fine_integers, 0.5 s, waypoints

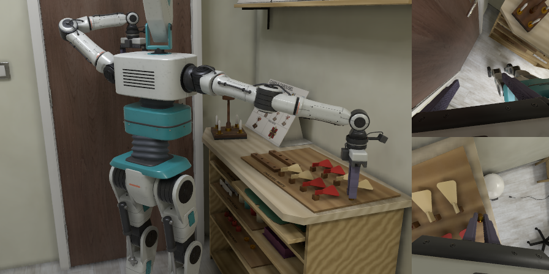R 65 -829 888, 0 0 -100, -90 -45 0, 17. L 262 326 1198, 0 0 -100, 0 -100 0, 128. Base. Camera -1308 -1155 1492, 79 53 -29, 56 -83 -1
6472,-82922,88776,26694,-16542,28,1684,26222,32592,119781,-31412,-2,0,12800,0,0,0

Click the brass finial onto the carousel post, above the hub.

13848,-71085,94377,26756,-16559,-50,47,26211,32623,119775,-31416,-2,-2,12800,-8,1,-3
